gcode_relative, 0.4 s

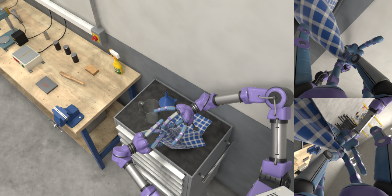R 642 -241 279, 47 83 -29, 13 26 96, 0, tips 0 -10 179, 116 0 177, 2 8 181, -115 0 177. L 643 -215 238, -40 -91 -6, 92 -40 0, 0, tips 0 11 182, 131 0 170, 0 -8 183, -133 0 169. Camera 166 390 1640, 40 -43 -81, -80 -60 -7

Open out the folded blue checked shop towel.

T1 G91 G1 X0.0 Y0.0 Z0.0 A0.0 B0.0 C0.0 S11.8
T1 M100 (thumb) 0.0 -22.3 7.3
T1 M100 (index) 24.9 0.0 -14.5
T1 M100 (middle) 0.3 33.5 11.5
T1 M100 (ring) -24.0 0.0 -13.7
T2 M100 (index) -5.6 0.0 2.4
T2 M100 (ring) 6.0 0.0 2.8
